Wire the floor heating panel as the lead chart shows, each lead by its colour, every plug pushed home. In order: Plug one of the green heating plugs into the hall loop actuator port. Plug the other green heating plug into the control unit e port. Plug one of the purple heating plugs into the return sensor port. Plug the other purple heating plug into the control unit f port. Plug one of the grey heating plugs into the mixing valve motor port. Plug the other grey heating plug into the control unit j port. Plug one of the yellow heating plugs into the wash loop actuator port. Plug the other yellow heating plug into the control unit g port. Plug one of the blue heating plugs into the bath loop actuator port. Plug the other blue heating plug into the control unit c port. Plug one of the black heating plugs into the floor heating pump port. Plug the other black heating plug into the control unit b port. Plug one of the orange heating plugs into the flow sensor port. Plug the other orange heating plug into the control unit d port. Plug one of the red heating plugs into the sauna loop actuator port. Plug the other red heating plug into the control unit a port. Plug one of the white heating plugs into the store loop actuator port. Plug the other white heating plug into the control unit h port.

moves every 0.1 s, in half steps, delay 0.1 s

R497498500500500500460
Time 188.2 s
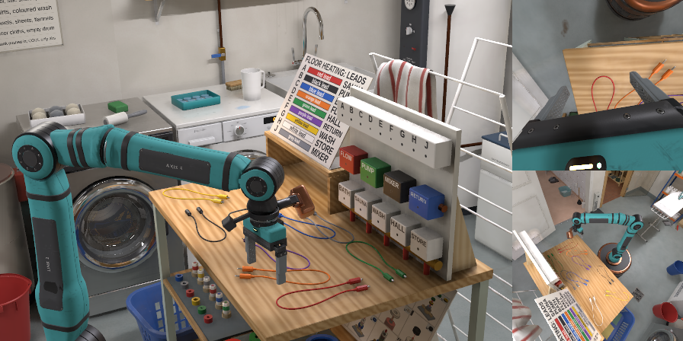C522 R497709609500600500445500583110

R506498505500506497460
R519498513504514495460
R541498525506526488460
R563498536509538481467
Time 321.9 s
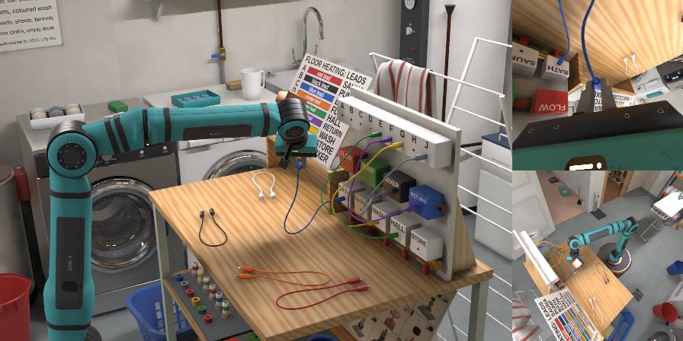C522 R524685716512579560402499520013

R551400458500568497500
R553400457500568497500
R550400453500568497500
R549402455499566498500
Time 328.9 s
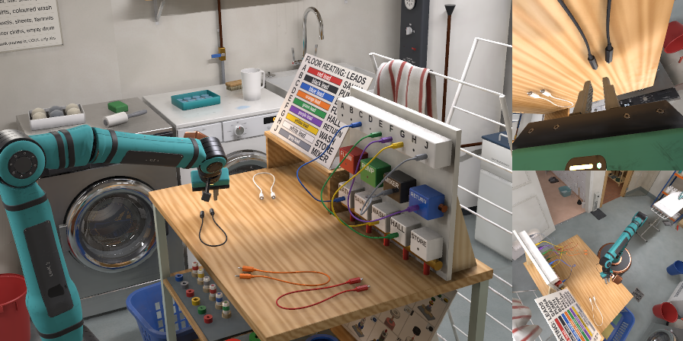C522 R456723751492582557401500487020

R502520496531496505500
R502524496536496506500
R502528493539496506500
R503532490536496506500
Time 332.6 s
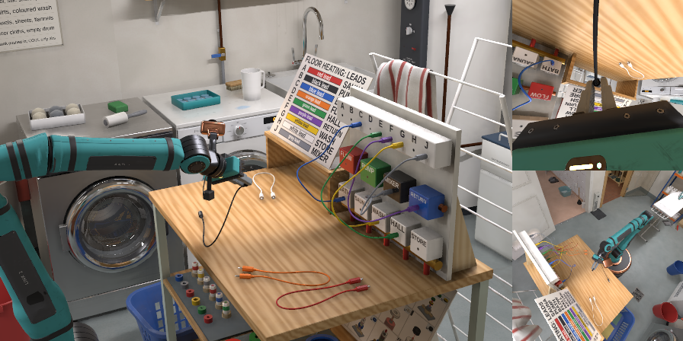C522 R488697717561560552421540547013

R590470397483552480500
R591472394482548479500
R592472395481546477500
R588470401478540474500
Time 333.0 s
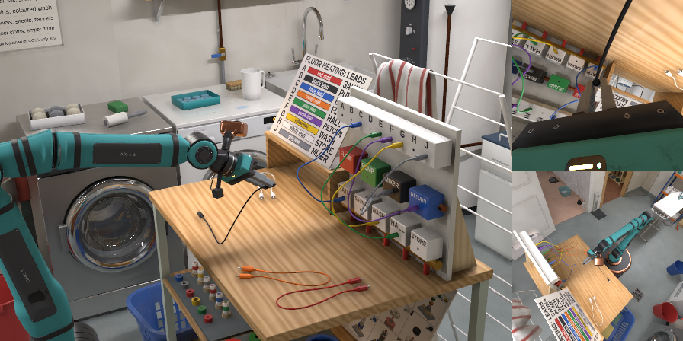C522 R504692699579556525443553563013

R589468408477536472500
R591466418473528470500
R595464433473522470500
R598474465479514478500
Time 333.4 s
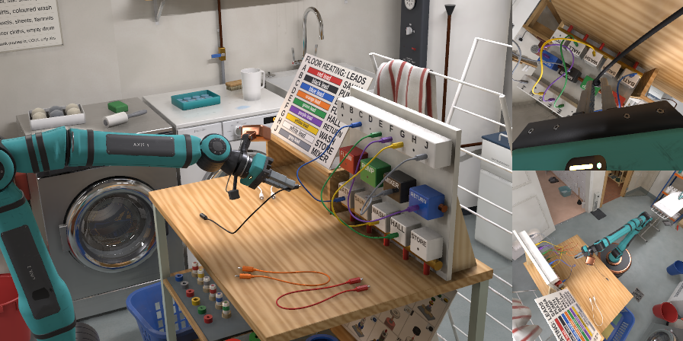C522 R519687684589545501465569563013

R599486497487508485500
R595496522
R590502531
R583504536
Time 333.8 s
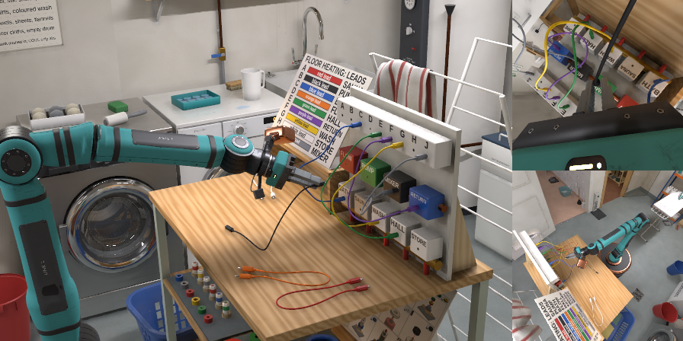C522 R537685683592537493473576559013

R580506535
R582508537
R580508535
R571506532
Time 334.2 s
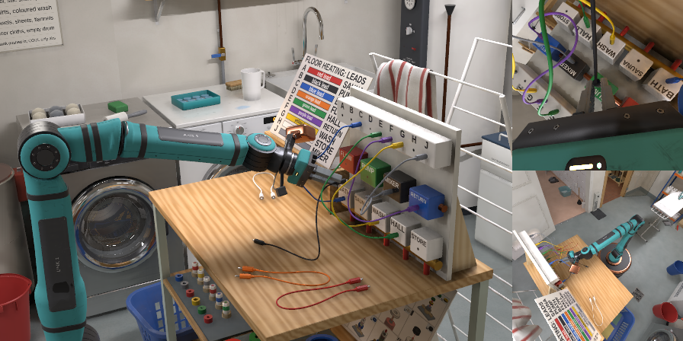C522 R551687690593537493474576559013

R556504526
R533502515
hold
R501496502
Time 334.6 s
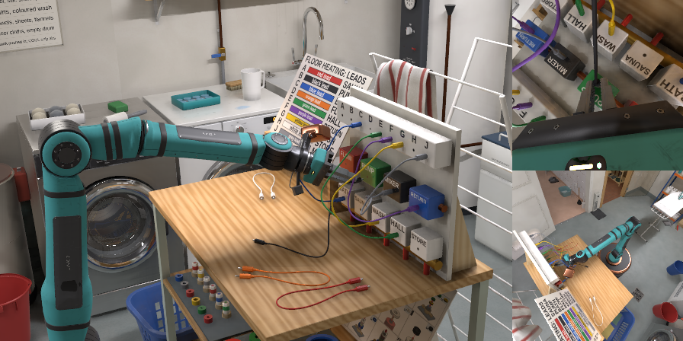C522 R560688693593537493474577559013

hold
hold
hold
R504494505
R507492510
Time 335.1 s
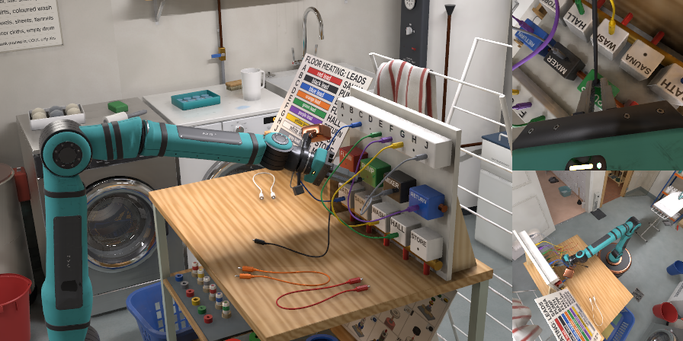C522 R561688694593537493474577559013

R514492512
R517494513
R520496510
R520496510
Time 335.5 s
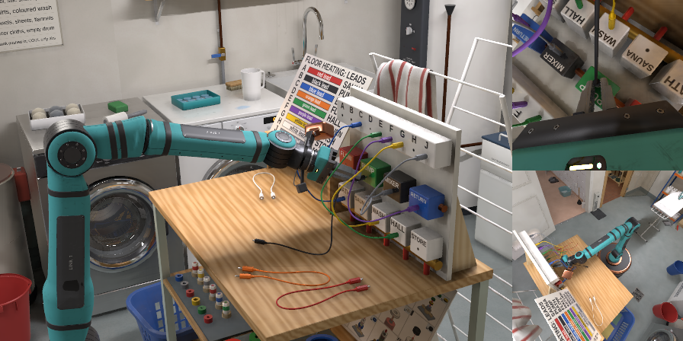C522 R564688696593537493474577559013

R520496510
R523494511
R520494510
hold
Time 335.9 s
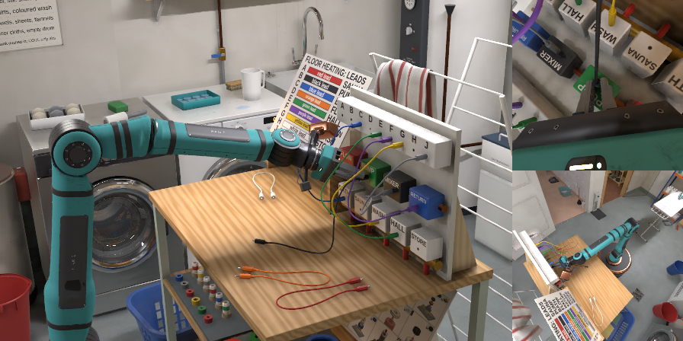C522 R566688696592538492473576559013

hold
hold
R509494506
R507496502500498497516
hold
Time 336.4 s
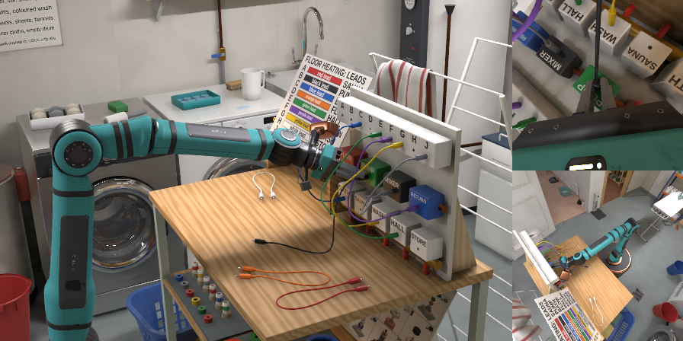C522 R566688697592538492473576559013

R504496502500498497500
hold
R490492497
R474490494
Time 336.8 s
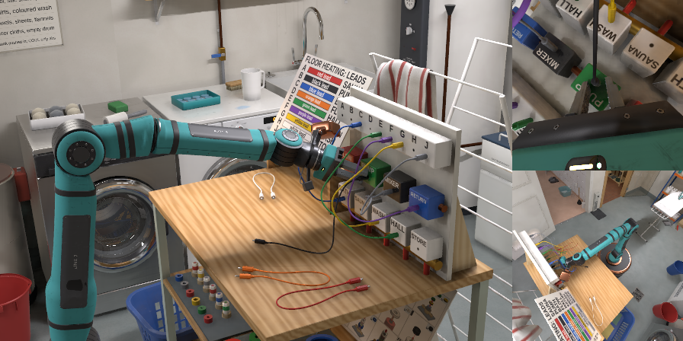C522 R567687697592537493474577559029

R451486491
R417480481500504503500
R396478470498510507500
R380478454495518514500
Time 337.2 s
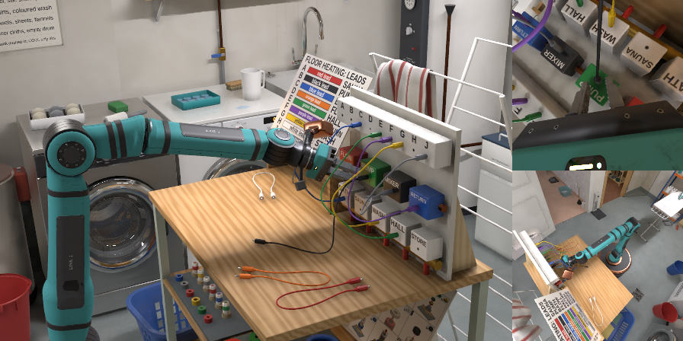C522 R561686696592537492474577559029

R374480443491524519500
R373486435490526527500
R376488435492522530500
R388496445498504534500
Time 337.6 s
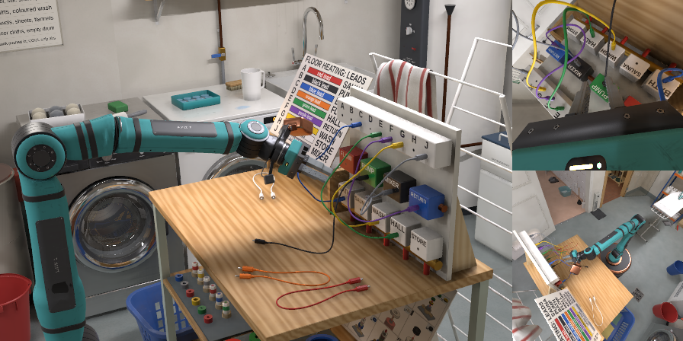C522 R540683687587545480474577559029

R401502463503484535500
R418510483509466536500
R427516499512454536500
R433524507510446535500
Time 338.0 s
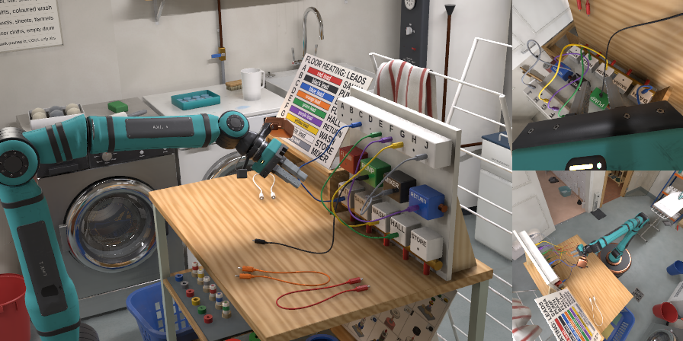C522 R522683680577561484456570557029

R437528512508440534500
R445534516505436534500
R451538518503434535500
R457542522500432534500
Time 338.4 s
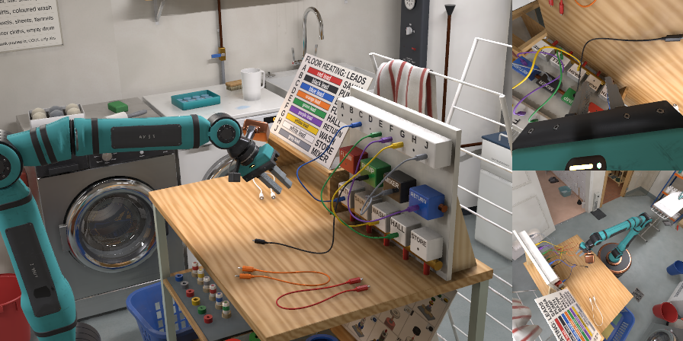C522 R511688682564576511427556540029

R459546522496432532500
R459550522494430532500
R461552521490428530500
R467554522488426528500
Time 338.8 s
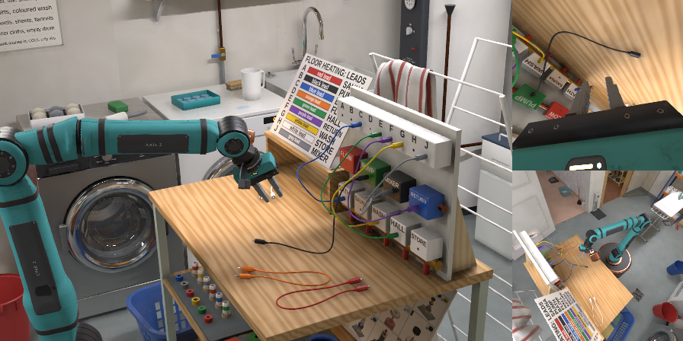C522 R504696685540586531409540505029

R469556522487426527500
R473560524486426525500
R473564524483426525500
R474566526481426521500
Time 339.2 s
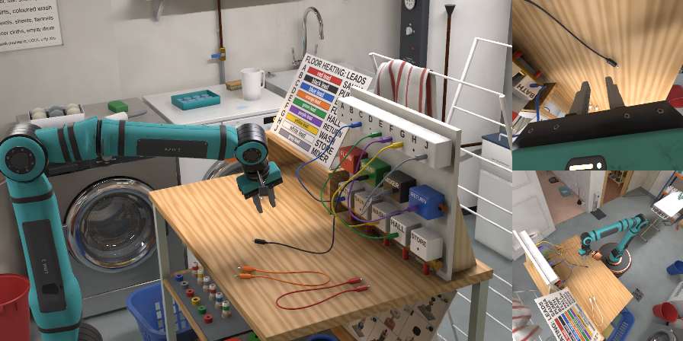C522 R499706689511593535411525462029

R476564525480426520500
R482560526480428517500
R486556525481432514500
R490546520484446512500
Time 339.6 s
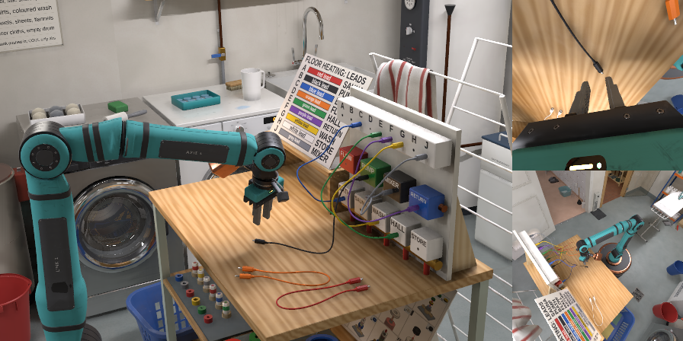C522 R495717694487596524434510425029

R493534515489462508500
R495518506494478505500
hold
hold
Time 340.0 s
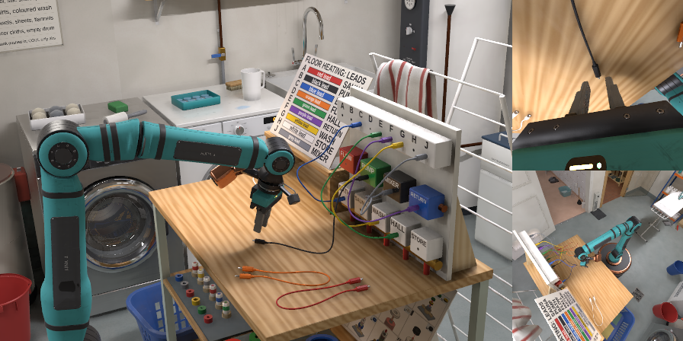C522 R494724697477597513455501411029

hold
R498498501
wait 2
R499522498
R503544498
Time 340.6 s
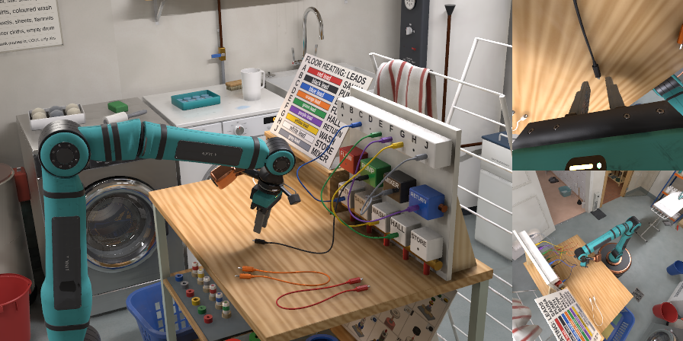C522 R494724697476596511458500409029

R503558498
R502554499499500498500
R497536500
hold
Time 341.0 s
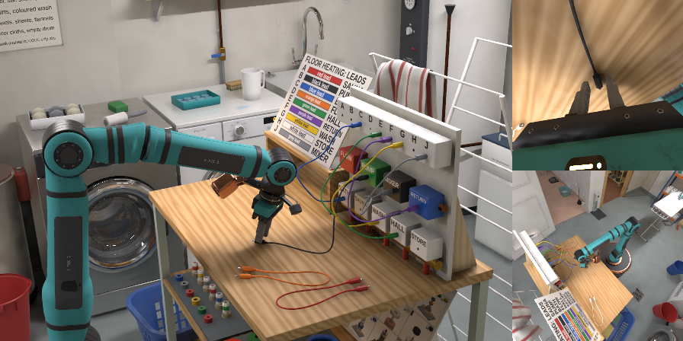C522 R494733697476596511458500409029

hold
R499498498500500500471
hold
hold
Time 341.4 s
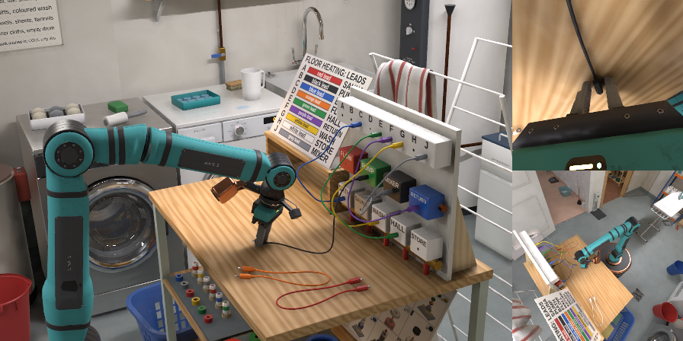C522 R494735697477597511458500409014

R498498501
R498496501
R498482501
R497464500
R498442501
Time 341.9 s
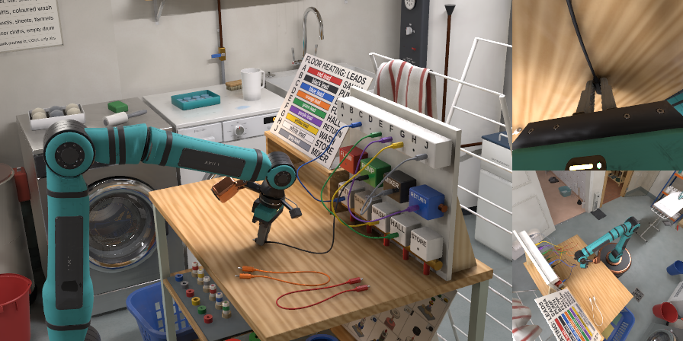C522 R494734697477597511458500409012

R498428501
R497432502
R496446501
R494468499
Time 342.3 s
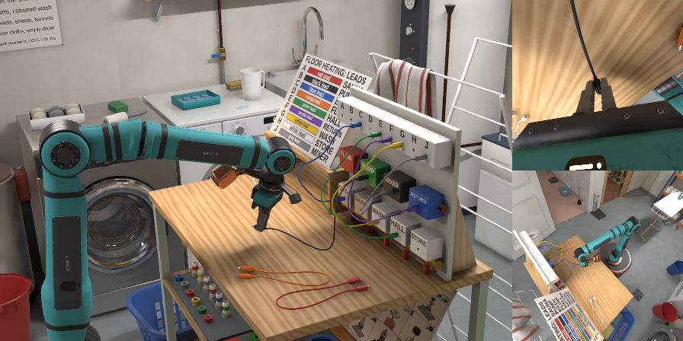C522 R494723697477597511458500409012

hold
hold
hold
R502480499500510500500
R506460501500522500500
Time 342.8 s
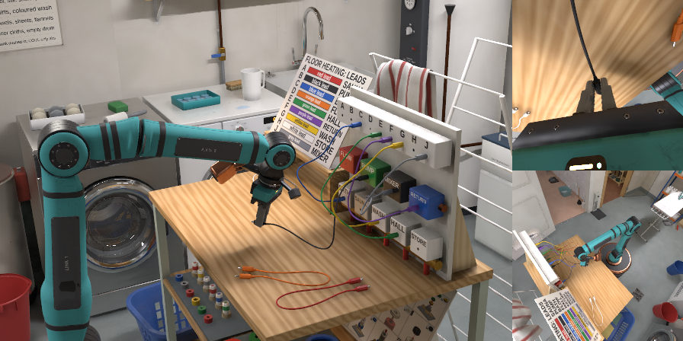C522 R494720697477597511458500409012

R510434503500538500500
R512418506500552500500
R516406508501564502500
R520402510503570500500
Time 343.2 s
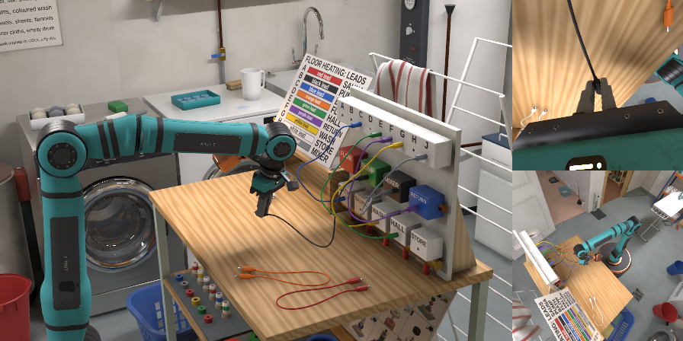C522 R496711697479597515441499419012

R528404512502572499500
R534404512502572499500
R542408514502574499500
R549410513502574499500
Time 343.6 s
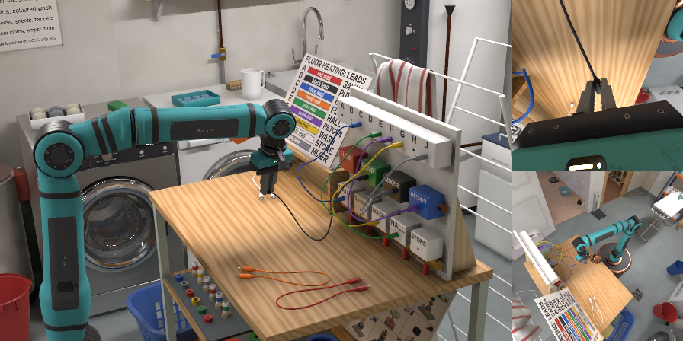C522 R501695699487596523413499451012

R551412512502574499500
R550416511500574497500
R549420513500574497500
R551424515499574498500
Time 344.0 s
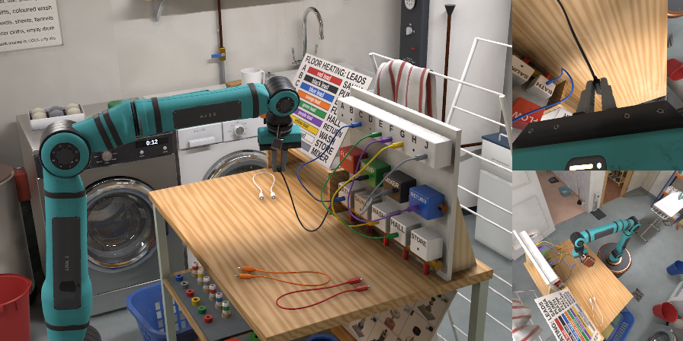C522 R510680701498596527400499494012

R556424516499574498500
R558424515500574497500
R559426513500574497500
R561428515500574497500
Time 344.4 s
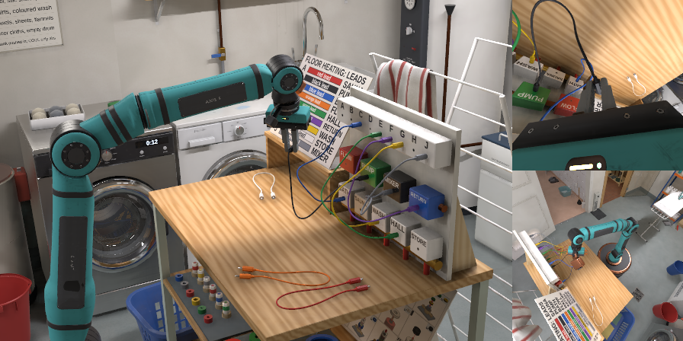C522 R519667703510597524408500538012

R562430517500574500500
R564434520499574498500
R571442525499568498500
R577454530499560498500
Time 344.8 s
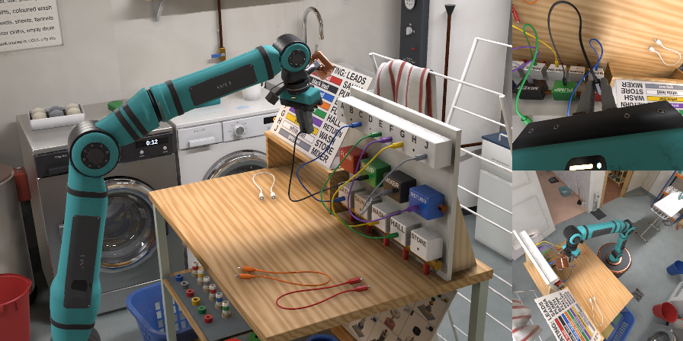C522 R531655706519597518434499575012

R579480534500542500500
R577504530500526500500
R566516526
R552516524
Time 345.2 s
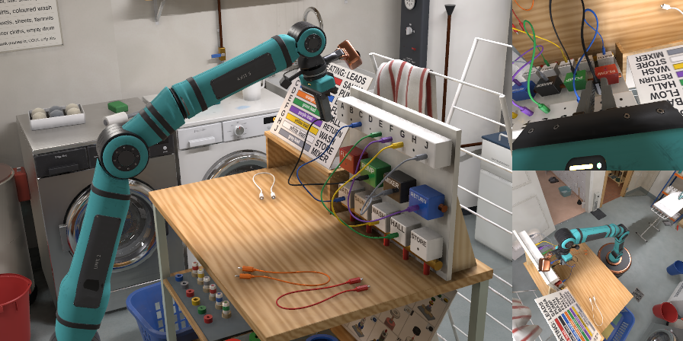C522 R545650711523597511458500591012

R532510516
hold
hold
hold
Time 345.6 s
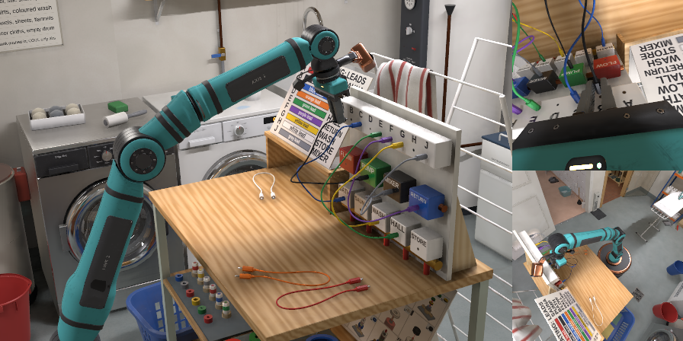C522 R552653714523597511459500591012

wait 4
R496496501
hold
hold
R500500500
R504504499500500497500
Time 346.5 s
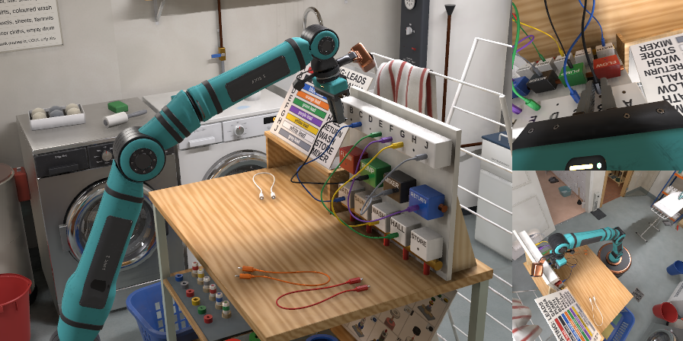C522 R552653714524597511459500591012

R511506502
R514502505
R519500509
R520498510
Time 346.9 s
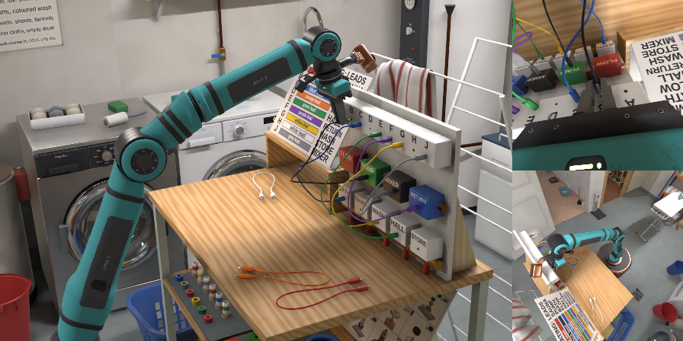C522 R554654715525596511459500591012

R520500510
R520500510
R517502510
hold
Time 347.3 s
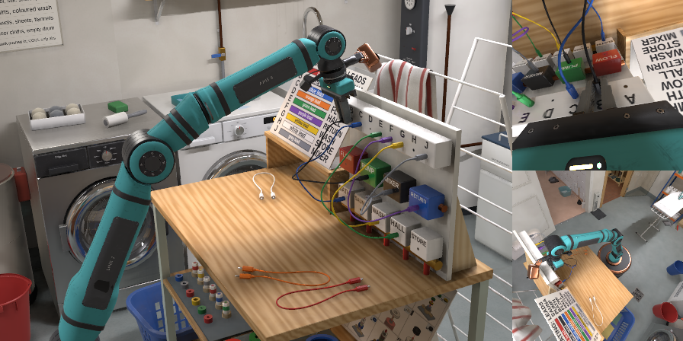C522 R557653716524597511459500591012

hold
R505502504
R503502500502500496516
R500502500
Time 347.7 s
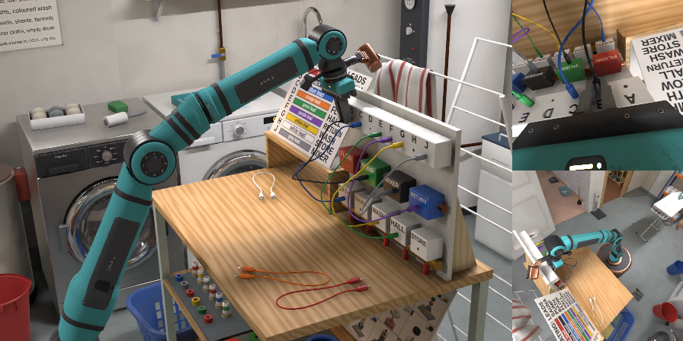C522 R557653716523597510459500591012

hold
hold
R490492497
R482480493
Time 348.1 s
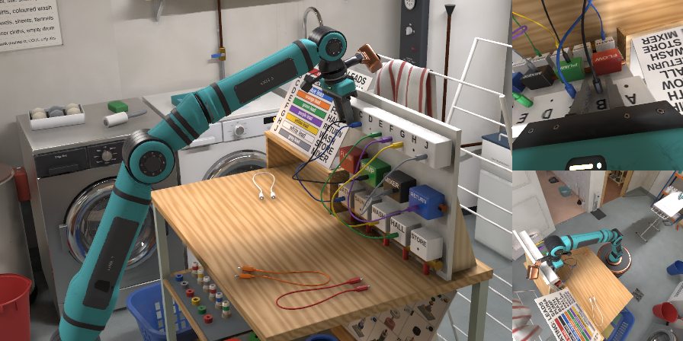C522 R557654716525596511459500591028

R468462486
R442444471499504498500
R420444459500508497500
R408480446502514496500
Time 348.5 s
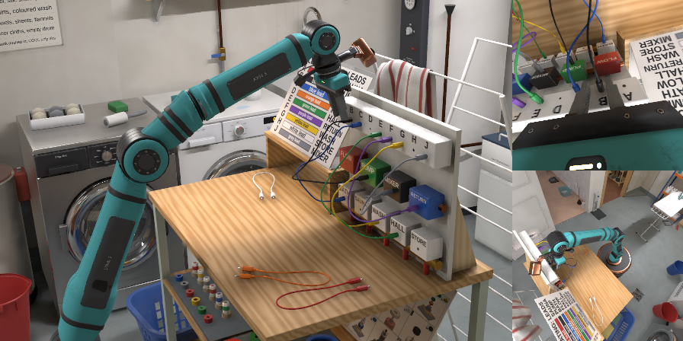C522 R553649714525596511460500592028

R405522438502520493500
R408560431502524493500
R408580429501528492500
R410592427501530492500
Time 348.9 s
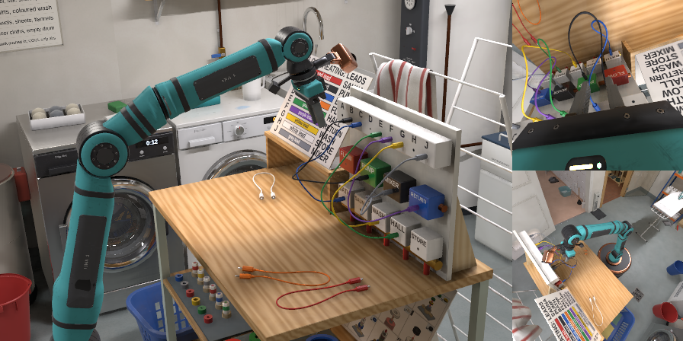C522 R536652702529595509472500596028

R410600427501530494500
R411606426499530496500
R413608425499530498500
R414608427500530500500
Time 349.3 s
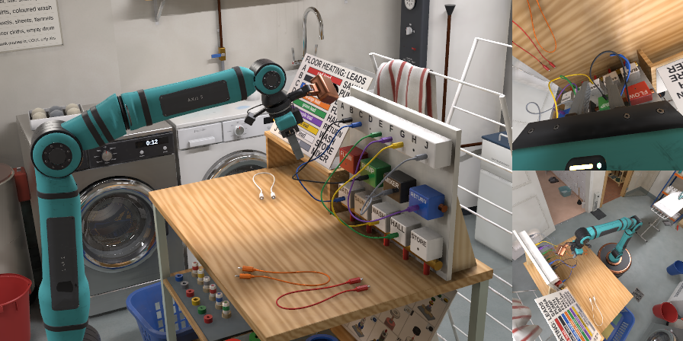C522 R522668691534594505487500599028

R412610428498530501500
R416614425500528503500
R418618426498528504500
R424620430499528506500
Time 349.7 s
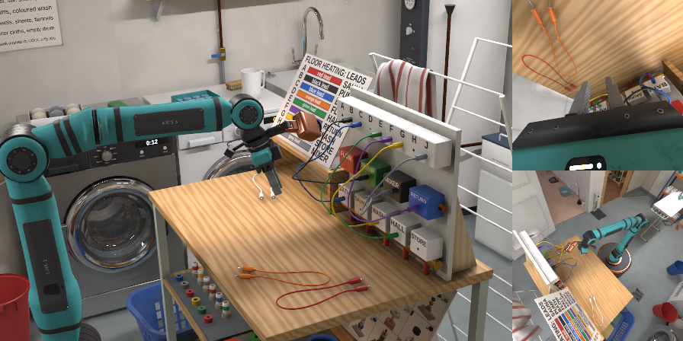C522 R506690677534594498507500600028

R426620436500528507500
R429618440501526509500
R433616440501524509500
R444600447500520507500
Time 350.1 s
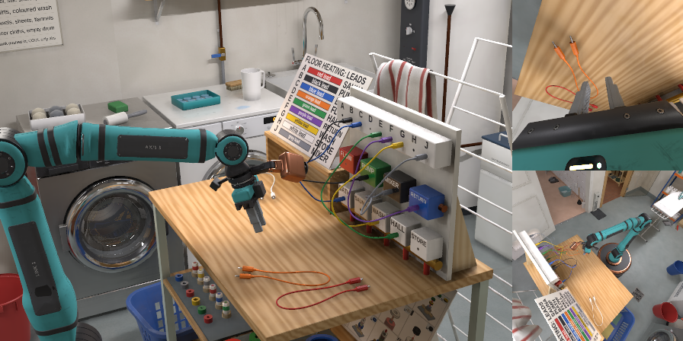C522 R494711666529596494523499597028

R455578459500516507500
R472546476
R486522488
hold
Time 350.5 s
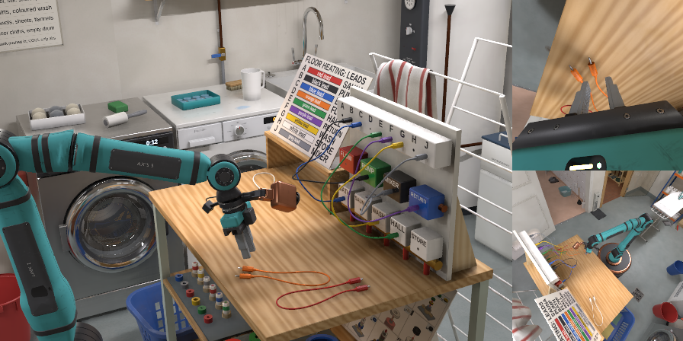C522 R487724659525597492532500595028

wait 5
R499498498
hold
hold
hold
R493520500500498500500
R487540499500494500500
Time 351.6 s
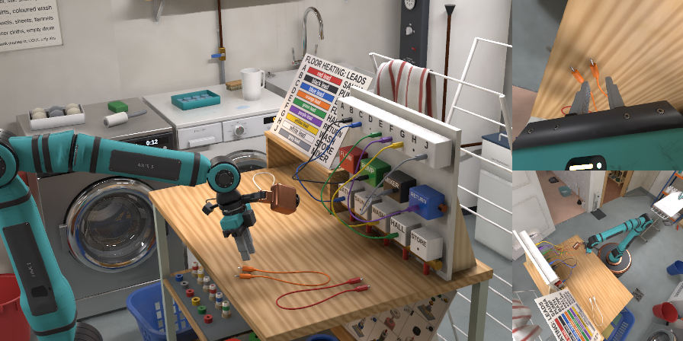C522 R487725659524597492532500595028

R486554498500492500500
R489550498
R494532499
R496516501
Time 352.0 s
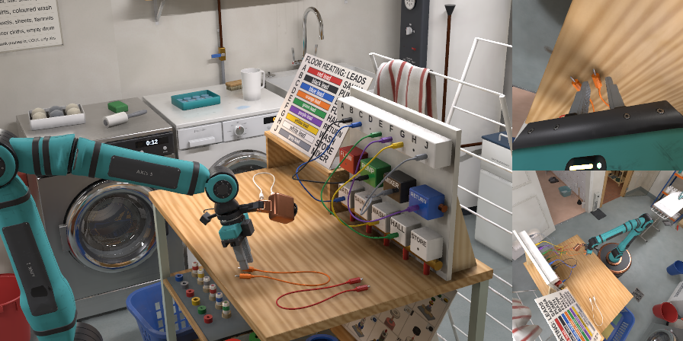C522 R485733659525597492528500596028

R497502500
R497498500500500500471
hold
hold
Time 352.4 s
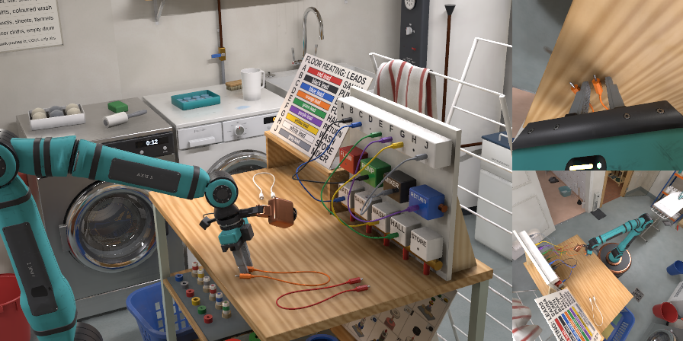C522 R485735659525597492528500596028

hold
R497496500
R499484498
R499468498
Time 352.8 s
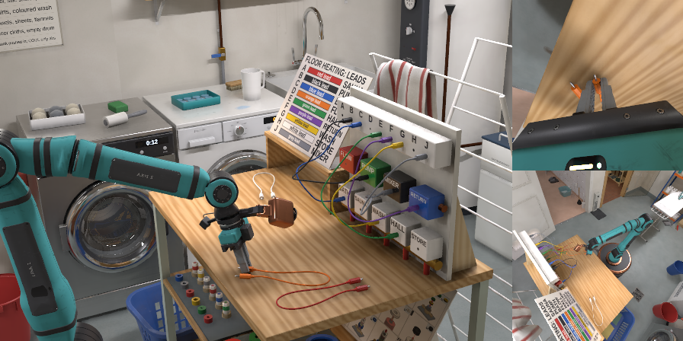C522 R485735659525597492528500596013

R500460497
R500460497
R499472498
R500484500
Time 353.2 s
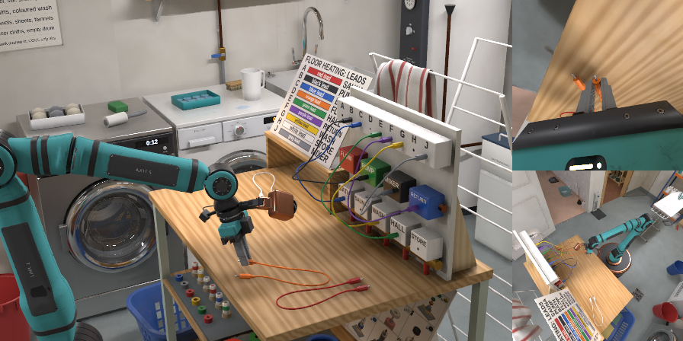C522 R485730658525597492528500596013

hold
hold
hold
R490500517502504499500
R480500537502508499500
